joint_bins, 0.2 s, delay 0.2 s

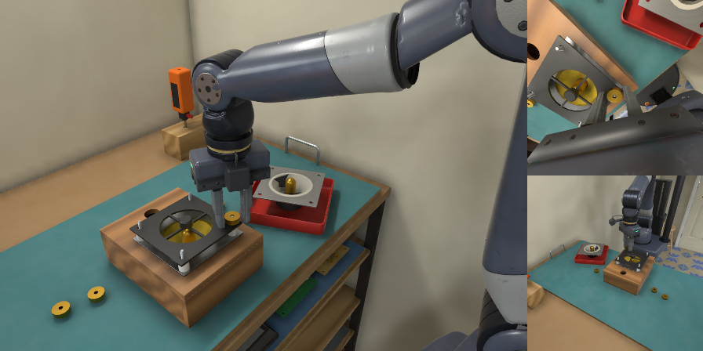R joints -16 22 85 0 73 -142, 465 119 123, 0 0 -100, -38 -93 0, 31. Torso joints 430. Camera 67 421 511, 62 -58 -53, -68 -73 0

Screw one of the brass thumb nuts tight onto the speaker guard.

128 128 127 128 128 126 0 128
